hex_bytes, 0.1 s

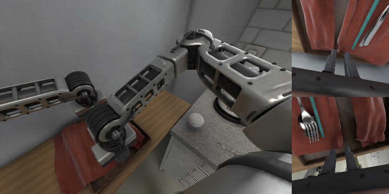R -84 404 122, 0 100 0, 75 0 66, 22. L -226 395 294, -17 96 23, -77 2 -64, 20. Base. Head -22 45. Camera 450, 0 71 71, 100 0 0

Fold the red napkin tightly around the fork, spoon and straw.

81E80581E7FF7FF854CC47F87FF81E80A7FE7E6E04800800800800800
